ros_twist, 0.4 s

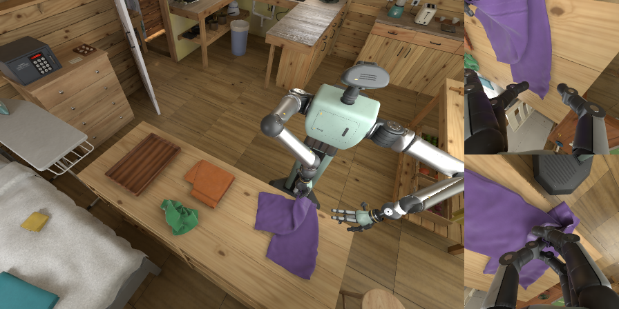R 364 6 153, 1 9 -100, -72 69 6, 0, tips 0 -1 142, 23 -6 142, 0 14 150, -23 -8 141. L 449 269 205, 25 -44 -86, -8 88 -47, 47, tips 0 36 145, 23 -101 131, 0 -29 146, -23 -103 129. Base. Camera 1091 -59 1312, -53 -29 -80, -51 86 2

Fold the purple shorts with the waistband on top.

right_twist: {linear: {x: 0.010, y: -0.096, z: -0.013}, angular: {x: 0.12, y: -0.26, z: 0.56}}
right_gripper: {position: 0.000}
right_thumb: {thumb_x: 0.000, thumb_y: 0.000, thumb_z: 0.000}
right_index: {index_x: 0.000, index_y: 0.000, index_z: 0.000}
right_middle: {middle_x: 0.000, middle_y: 0.000, middle_z: 0.000}
right_ring: {ring_x: 0.000, ring_y: 0.000, ring_z: 0.000}
left_twist: {linear: {x: -0.138, y: -0.020, z: -0.081}, angular: {x: -0.36, y: 0.05, z: 0.03}}
left_gripper: {position: 0.029}
left_thumb: {thumb_x: 0.000, thumb_y: -0.020, thumb_z: -0.004}
left_index: {index_x: 0.000, index_y: 0.004, index_z: 0.003}
left_middle: {middle_x: 0.000, middle_y: 0.012, middle_z: -0.003}
left_ring: {ring_x: 0.000, ring_y: 0.005, ring_z: 0.005}
cmd_vel: {linear: {x: 0.000, y: 0.000}, angular: {z: 0.000}}
